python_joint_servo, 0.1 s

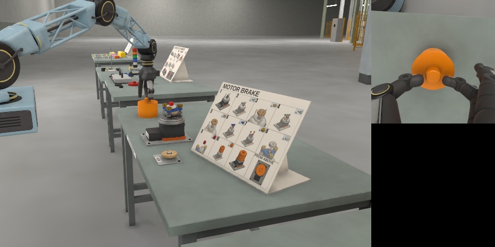R joints -36 65 12 52 -12 64 -36, 737 593 99, 0 0 -100, 13 99 0, 39, tips 0 -32 158, 30 103 172, 0 30 160, -30 103 172. Torso joints 530. Base. Camera 186 -1097 472, 40 87 -28, 91 -42 0
arm.servo_j([-0.633, 1.135, 0.207, 0.912, -0.211, 1.113, -0.627])
arm.gripper.move(0.039)
arm.move_thumb(0.000, -0.032, 0.158)
arm.move_index(0.030, 0.103, 0.172)
arm.move_middle(0.000, 0.030, 0.160)
arm.move_ring(-0.030, 0.103, 0.172)
torso.move(0.530)
base.move(0.000, 0.000, 0.000)

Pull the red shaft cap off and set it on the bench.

arm.gripper.move(0.041)
arm.move_thumb(0.000, -0.034, 0.158)
arm.move_index(0.030, 0.121, 0.160)
arm.move_middle(0.000, 0.032, 0.160)
arm.move_ring(-0.030, 0.121, 0.160)
